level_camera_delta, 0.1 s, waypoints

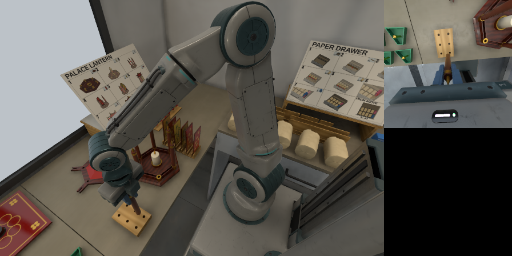R -179 528 241, 0 100 0, 49 0 87, 17. Base. Camera 1525, 1 70 72, 100 -1 0

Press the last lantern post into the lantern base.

R522494581500500499483 B500500500
